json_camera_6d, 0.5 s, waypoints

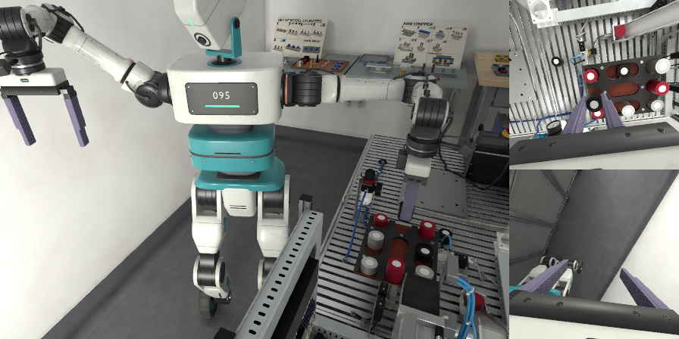R -473 -71 827, 4 85 52, -99 -3 12, 128. L 378 101 860, 4 85 52, -43 49 -76, 34. Base. Camera 716, -4 -85 -52
{"right": {"position": [-0.473, -0.071, 0.827], "rotation": [-0.119, 0.524, -0.843, -0.992, -0.027, 0.124], "gripper": 0.128}, "left": {"position": [0.378, 0.101, 0.860], "rotation": [0.901, 0.193, -0.388, -0.431, 0.487, -0.760], "gripper": 0.034}, "base": [0.000, 0.000, 0.000]}

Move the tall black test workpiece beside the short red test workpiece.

{"right": {"position": [-0.473, -0.071, 0.828], "rotation": [-0.119, 0.524, -0.843, -0.992, -0.027, 0.123], "gripper": 0.128}, "left": {"position": [0.379, 0.129, 0.877], "rotation": [0.901, 0.193, -0.387, -0.431, 0.487, -0.760], "gripper": 0.024}, "base": [0.000, 0.000, 0.000]}
